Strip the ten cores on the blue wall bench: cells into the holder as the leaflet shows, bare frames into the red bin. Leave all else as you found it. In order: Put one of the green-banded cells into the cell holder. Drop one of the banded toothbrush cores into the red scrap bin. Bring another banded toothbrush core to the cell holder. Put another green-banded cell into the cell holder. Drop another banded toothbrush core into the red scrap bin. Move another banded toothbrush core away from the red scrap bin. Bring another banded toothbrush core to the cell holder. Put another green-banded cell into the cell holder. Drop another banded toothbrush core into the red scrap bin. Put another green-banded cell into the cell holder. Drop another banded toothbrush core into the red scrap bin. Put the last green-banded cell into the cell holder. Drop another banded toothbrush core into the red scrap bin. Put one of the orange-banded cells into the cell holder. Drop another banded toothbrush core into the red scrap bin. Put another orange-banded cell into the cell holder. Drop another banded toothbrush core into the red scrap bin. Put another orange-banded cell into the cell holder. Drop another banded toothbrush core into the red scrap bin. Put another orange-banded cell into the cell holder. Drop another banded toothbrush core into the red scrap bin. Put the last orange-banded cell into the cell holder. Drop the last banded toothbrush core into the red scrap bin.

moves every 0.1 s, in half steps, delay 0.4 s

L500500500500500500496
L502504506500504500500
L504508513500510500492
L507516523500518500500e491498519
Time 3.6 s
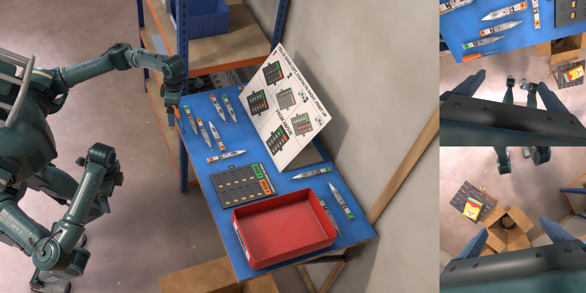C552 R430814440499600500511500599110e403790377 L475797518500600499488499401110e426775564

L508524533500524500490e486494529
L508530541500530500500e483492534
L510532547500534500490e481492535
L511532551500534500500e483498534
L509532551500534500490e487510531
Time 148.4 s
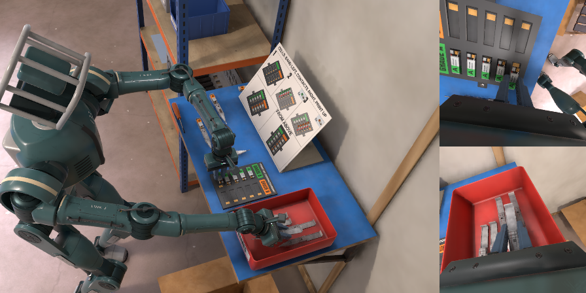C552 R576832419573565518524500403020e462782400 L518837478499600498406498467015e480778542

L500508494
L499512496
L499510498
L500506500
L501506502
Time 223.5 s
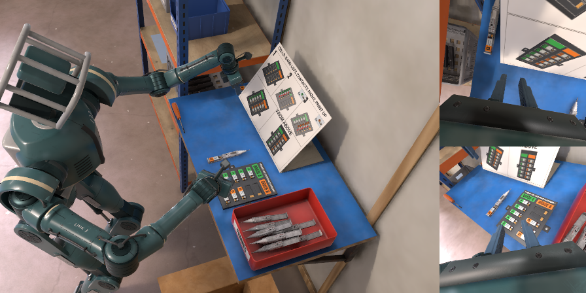C552 R522813461532565569591500458036e453769368 L535822575529595508532499405026e456809565

L504506526
L508510539
L512510546
L514510552
L512512559502500499500
L510514562
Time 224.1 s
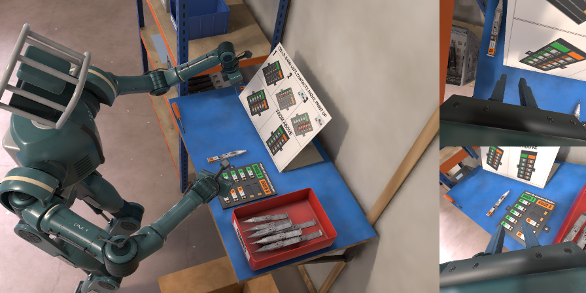C552 R522813461532565569591500458036e453769368 L536824580528596508532499405026e456807566

L512516559
L517526543
L522534523
L520534511
L515526508
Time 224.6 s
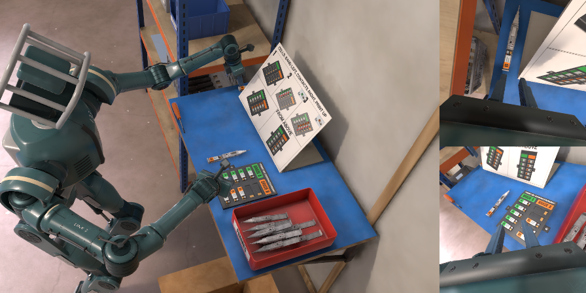C552 R522813461532565569591500458036e453769368 L539827596528596509532499405026e458801568

L507514504
hold
hold
hold
L501502502
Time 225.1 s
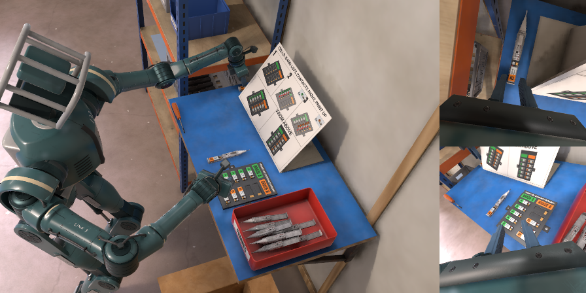C552 R522813460532565569591500458036e453769368 L543834599528595509532499405026e461799566

L502506501
L502510501
L502512501
L502512501
L504510501
L504510501
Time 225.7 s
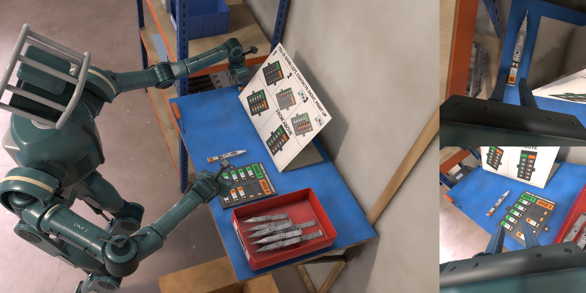C552 R522813461532565569591500458036e453769368 L543835600529595509532499405026e461799566

L504512501
L502512501
L504512499
L504512499
L502510499
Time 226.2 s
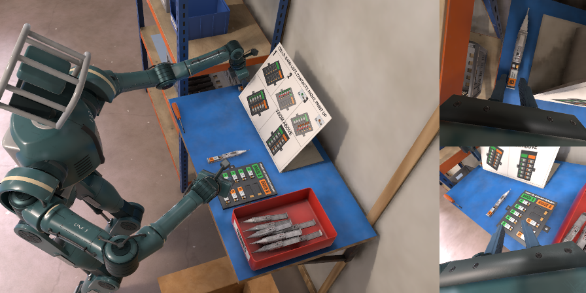C552 R522813461532565569591500458036e453769368 L544839600529595509532499405026e462798565

L502508499
hold
L502502501
L501500502
hold
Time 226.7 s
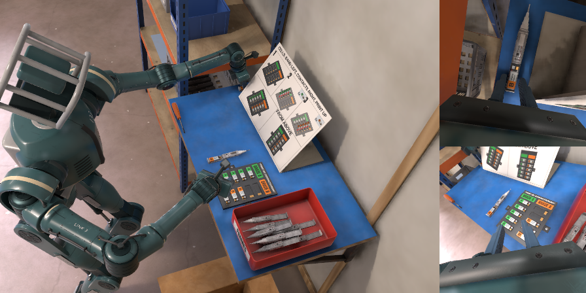C552 R522813461532565569591500458036e453769368 L545842600529595509532499405026e463798564

hold
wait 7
L500498500500500500473
hold
hold
hold
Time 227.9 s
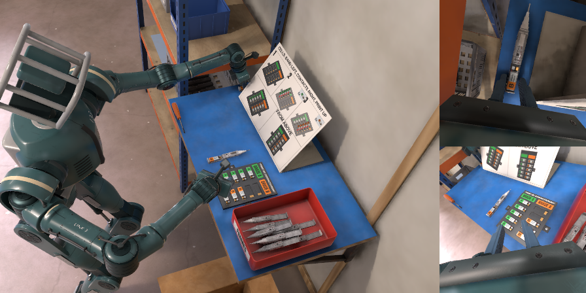C552 R522813461532565569591500458036e453769368 L545842600529595509532499405026e463798564

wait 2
L498494499
L498490499
L498488499
L498488499
L496488499
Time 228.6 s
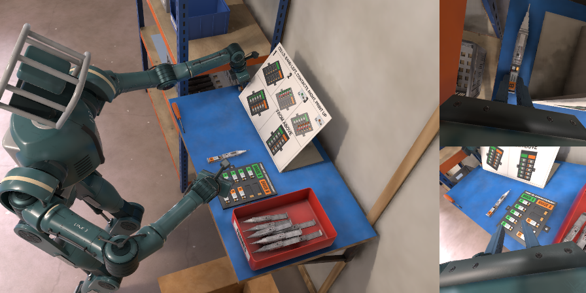C552 R522813461532565569591500458036e453769368 L545842600529595509532499405015e463798564

L496488499
hold
hold
hold
hold
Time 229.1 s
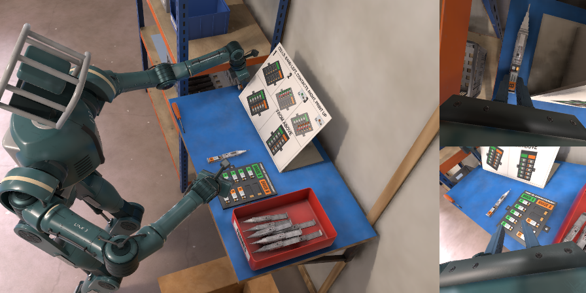C552 R522813461532565569591500458036e453769368 L544839600529595509532499405015e462799565

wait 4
L493494496500498500500
L480490489500496500500
L468486485500494500500
L462484478500492500500
L457482476500492500500
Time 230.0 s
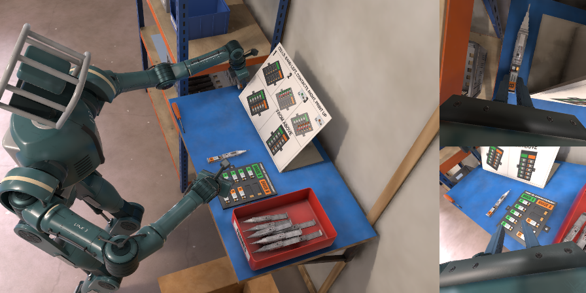C552 R522813461532565569591500458036e453769368 L544837599528595509533499406015e461799565

L454480472500490500500
L453480468500488500500
L454482466498486501500
L457482463498486501500
L459482462499484502500
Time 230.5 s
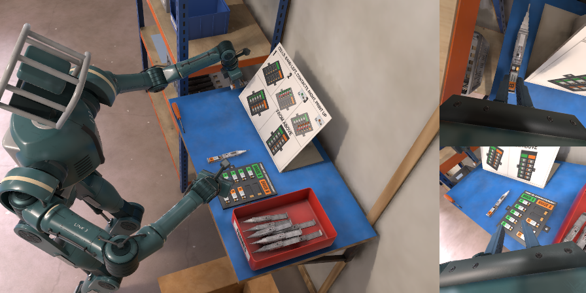C552 R522813461532565569591500458036e453769368 L533833593528595512540500408015e451809569

L459482460501484502500
L460480458500486500500e480512504
L464480457e476500518
L465482454e477488526
L467486454e478488523
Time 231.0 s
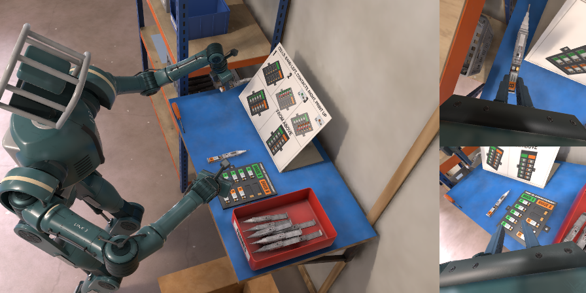C552 R522813461532565569591500458036e453769368 L522828583526595516552500414015e445815570

L470490457e483488520
L475494466e486492515
L482498474e491494511
L490498486e495496506
hold
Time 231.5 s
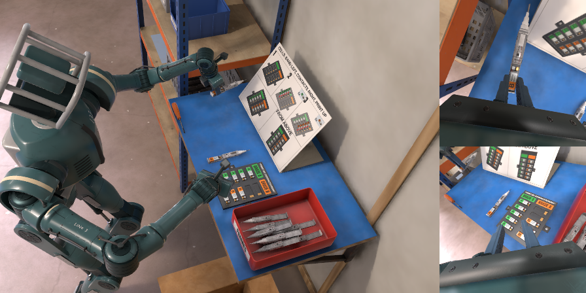C552 R522813461532565569591500458036e453769368 L513823573526595517555500416015e439814574

hold
hold
L502500499
L501500491500506500500e499494504
L501498483500512500500e497488509
L501498477500522500500e495482516
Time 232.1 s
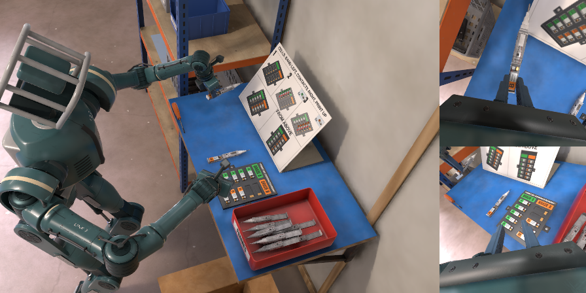C552 R522813461532565569591500458036e453769368 L510823568526595516555500416015e437813576

L501498470500528500500e493476519
L502498466498532501500e494472521
L503496461498534501500e496470520
L502498460500534500500e497470518
L500498460500534500500e498470515
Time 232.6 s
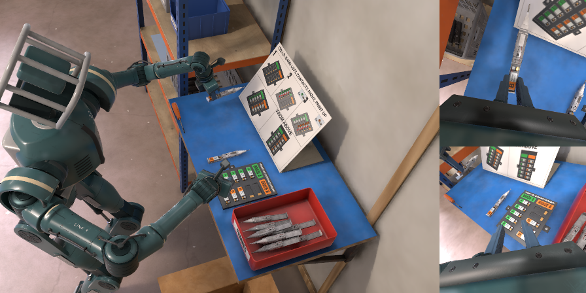C552 R522813460532565569591500458036e453769368 L510823564527595513544500410015e436811578

L500500460498534501500e500474513
L503500461498534499500e504486505
L502500460499534498500
L502502458500536500500
L506500456500536500500
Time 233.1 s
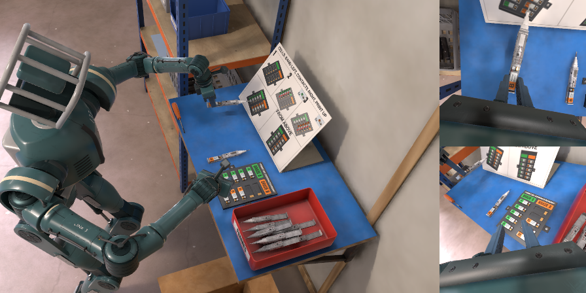C552 R522813460532565569591500458036e453769368 L511822553529596503511500401015e436801584

L510498457500534500500
L510498457500534500500
L510498457498534501500
L512496457500534500500
L512496457500534500500
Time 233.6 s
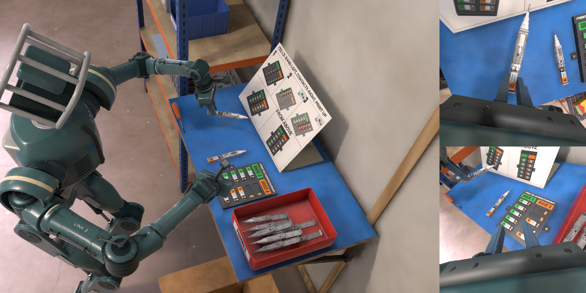C552 R522813461532565569591500458036e453769368 L512822542529595493479500402015e439802581

L509498455499534498500
L510500457499534498500
L510500457500534500500
L512500457500534500500
L512498457500534500500
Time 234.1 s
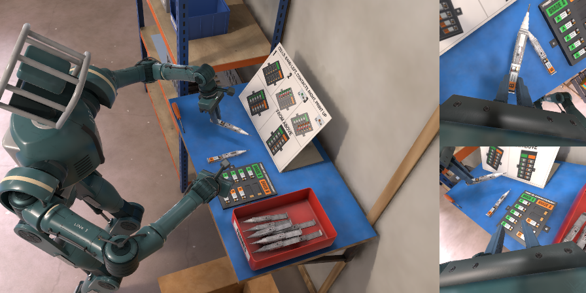C552 R522813460532565569591500458036e453769368 L515822531525595484449499414015e446804576

L512498457500534500500
L512498457500534500500e527492479
L510498457499534498500e527484485
L511498459498534499500e526488482
L513500460498534501500
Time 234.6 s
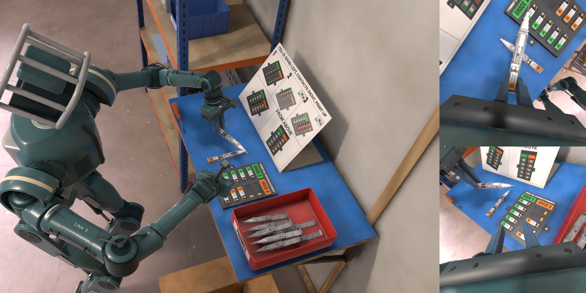C552 R522813461532565569591500458036e453769368 L518822521520596478426499432015e452805571

R501500502 L514500462500534500500
R501504502 L514500462500534500500
R501504504 L512498465500534500500
R503504503 L512498465499534498500
R501504502 L512498465499534498500
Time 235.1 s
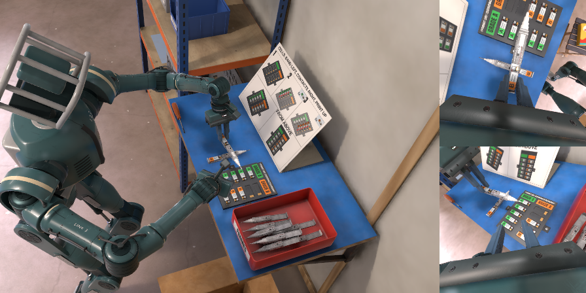C552 R522813461532565569591500458036e453769368 L522822509511595472407499462015e461803563

R501504502 L515500466500534500500
L517500466500534500500
R501502502 L517500466500534500500e525478467
L517500466500534500500e525470472
R501502502 L517500468499534498500e524474470
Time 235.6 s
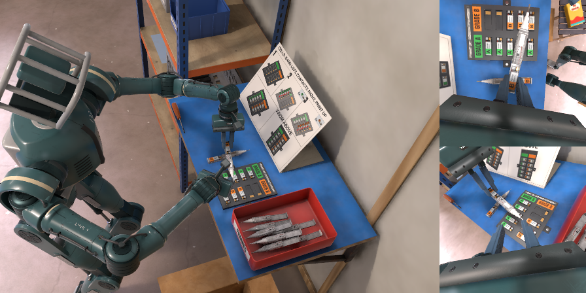C552 R522814461532565569591500458036e454770369 L526821499501595470400499493015e468801554

R501502504 L515500468499534498500
R501502504500500500503 L515498468500532500500
R502506508 L512496465500530500500
R507516515500500500494 L506498465500526500500
R514532531 L496498466499516498500
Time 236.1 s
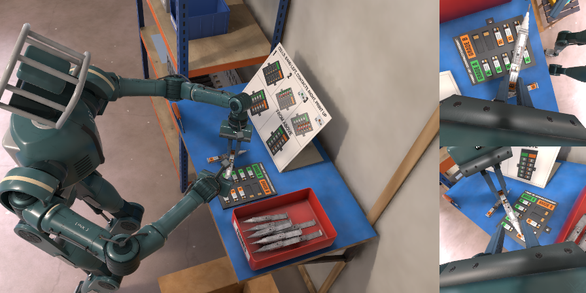C552 R523815462532565569591500458036e454770369 L530822490492595471403499525015e475795545

R520546544 L490498467
R518542545 L488498474500500500500
R514530533 L490498480
R509514516 L495498489
R504506505500500500503
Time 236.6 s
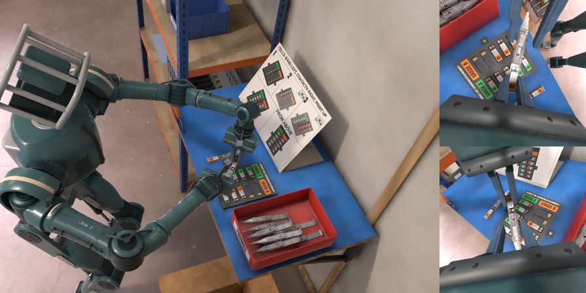C552 R525821468532565569591500458033e457774376 L531821481487595473410500543015e478792536

hold
R500500500500500500496
hold
hold
hold
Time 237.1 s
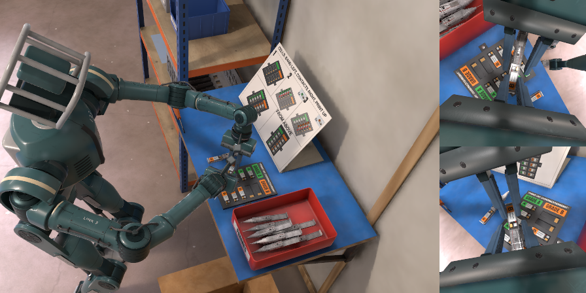C552 R528825473532565569591500458036e459777381 L530821478487595473410499543015e479793535

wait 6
R502498501
R507498502500500500468
hold
hold
hold
hold
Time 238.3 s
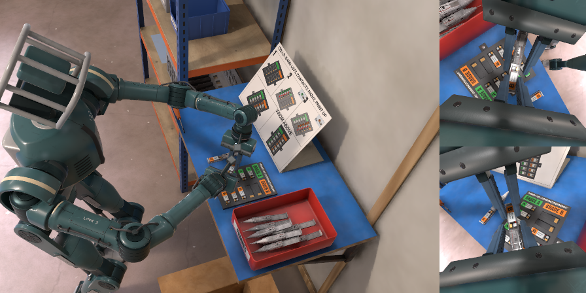C552 R528825473532565569591500458026e459777382 L530821478487595473410499543015e479793535

hold
L499500498500500500514
L499500498500500500508
R500498500
hold
hold
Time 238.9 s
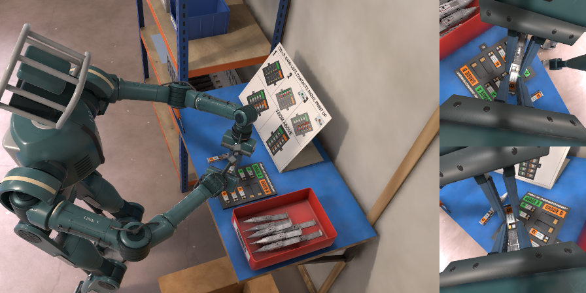C552 R528825473532565569591500458020e459777382 L530821478486595473410499543020e479793535

hold
L500500500504500499500
L500500500507500496500
L499498498513500494500
L498498499517500493500e506482498
L498500499519500492500e506476500
L500502500518500490500e505480496
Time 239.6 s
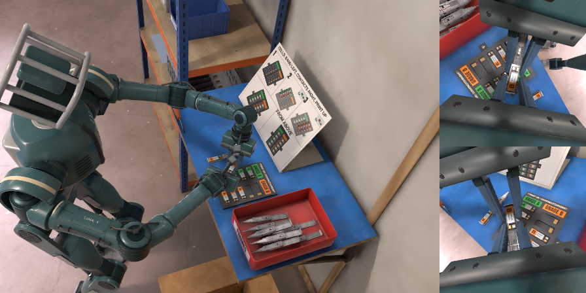C552 R528825473532565569591500458020e459777382 L530821478488596476410499543023e479792534

L499502498518500490500e504486493
L499502498517500493500e506484492
L499502498515500493500e505482494
L499500498511500495500e503484497
hold
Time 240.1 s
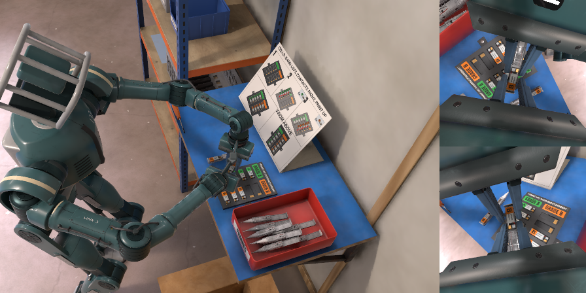C552 R528824473532565569591500458020e459777382 L529821478496600492410500543023e480788533

hold
hold
hold
hold
hold
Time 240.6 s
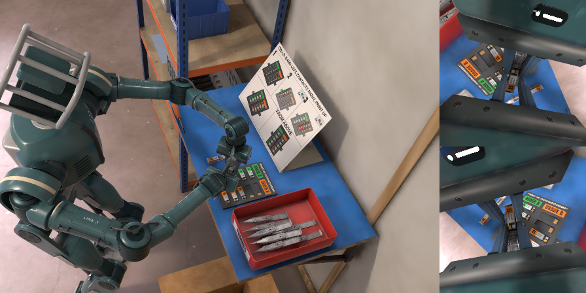C552 R528825473532565569591500458020e459777382 L529821477499600500410499543023e481785532

hold
hold
hold
L501500504
L504500507500500500477
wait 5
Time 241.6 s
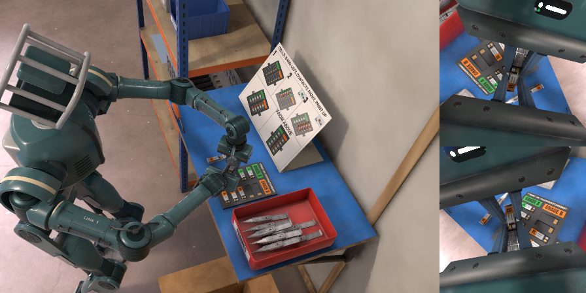C552 R528825473532565569591500458020e459777382 L530821478499600500410499543016e481785533

L500498500
L500496500
L500492500
L500488500
L499486498
L499484498
L500482500
L500480500e501484504
L499490502e503482503
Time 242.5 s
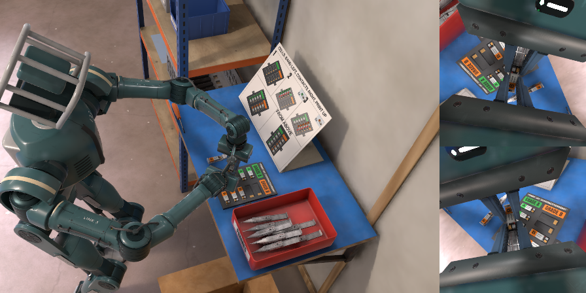C552 R528824473532565569591500458020e459777381 L530820478499600500410499543015e481784533

L498492501e501484504
L500496500e502488501
L500496500
L501496502
hold
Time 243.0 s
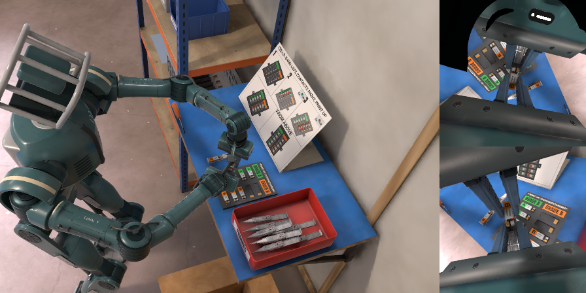C552 R528825473532565569591500458020e459777382 L530816478499600500410499543015e482781533

L500500500
hold
hold
B500502498
B502507494
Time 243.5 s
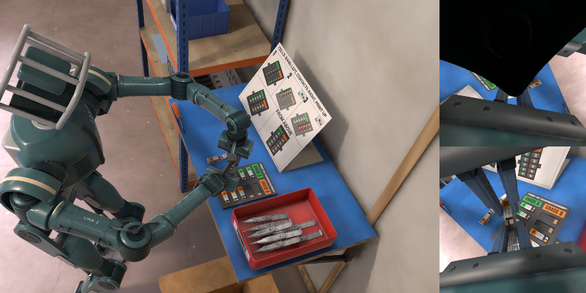C552 R528824473532565569591500458020e459777382 L530815478499600500410499543015e482780533

B504515488
B505523482
B506528477
B507531474
B507531473
B507530474
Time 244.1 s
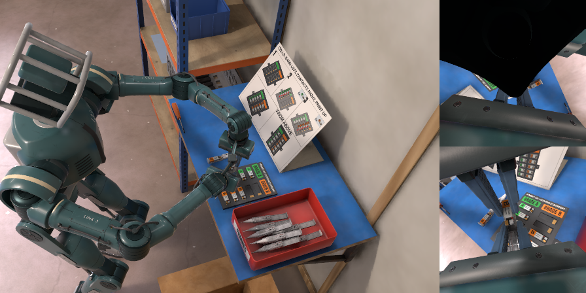C552 R530824473534565568590500455020e458777385 L532815478499600500411499545015e486780535

B506526478
B505520483
B503513489
hold
hold
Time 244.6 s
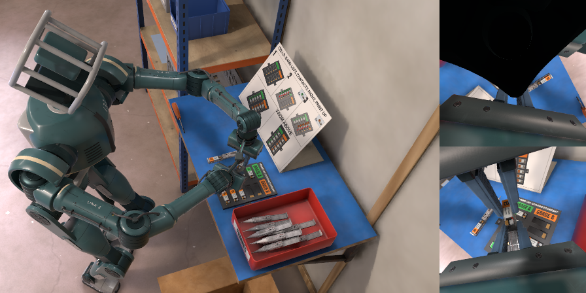C552 R537824475540565564585500447020e457777393 L539815480499600500415499553015e499780540

hold
hold
hold
R504496484500506500500 L500496500
R508494464500512500500 L500494500
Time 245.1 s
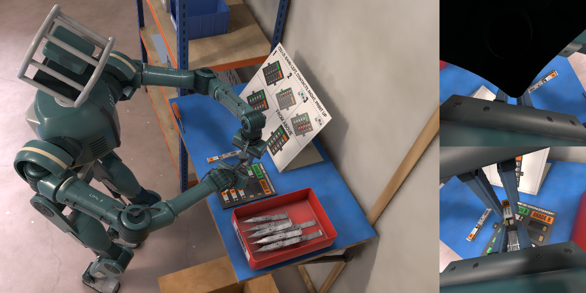C552 R539825475542565563583500445020e457777395 L541815480499600500417499555015e502780541

R515492447500516500500 L503494497500496500500
R521494439500520500500 L506498494500488500500
R531492444500522500500 L510504493500478500500
R535494452500522500500 L512510490500472500500
R538496455500522500500 L514516490500468500500
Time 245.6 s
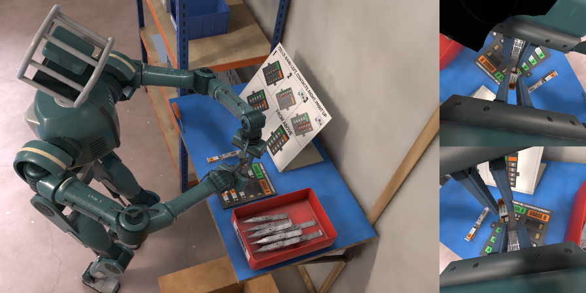C552 R540824470545565561580500440020e456775391 L541814480499600500417499555015e502779541

R541496450500522500500 L517516488500468500500
R541496450500522500500 L517516488500468500500
R540496452498522501500 L515516489500466500500
R540494454498522501500 L514516490500466500500
R538492453500522500500 L514516491500468500500
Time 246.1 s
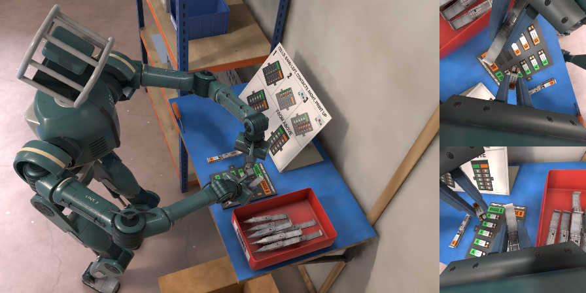C552 R548822457556565552568500427020e455773389 L544816478499600499407499537015e502780537

R538494453500522500500 L514516490500468500500
R540494452499522498500 L515516487499466498500
R540494452499522498500 L517514486499466498500
R539494450500522500500 L519514486500468500500
R537496451500522500500 L519512486500468500500
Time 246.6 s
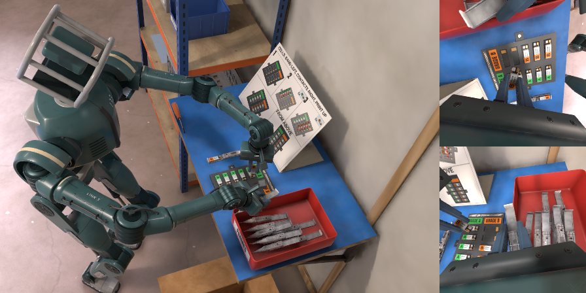C552 R560821442565565538550500414020e456771392 L548821475498600499400498504015e501781531

R532504453500522500500 L515518489500470500500
R524526470500518500500 L508536493500480500500
R517548488500516500500 L501556498500490500500
R510554499498512501500 L500556500
R506540498499508498500 L498544501
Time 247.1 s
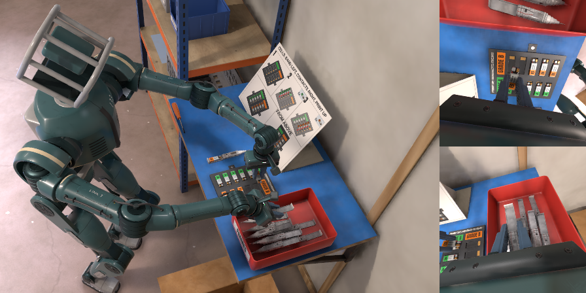C552 R570820429572565524532500405020e459772398 L553825471499600499404499474015e500781523

R501522498 L500522500
R502508499500502500500 L500508500
hold
hold
hold
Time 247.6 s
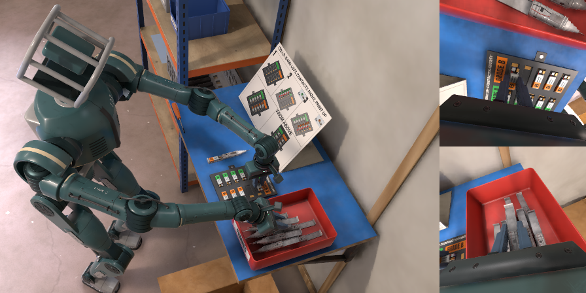C552 R573830426574565516521500402020e461777403 L553837470499600499406498467015e499787522

hold
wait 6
R500500500500500500514
R500500500500500500510 L501502502
L502506501
L502508499
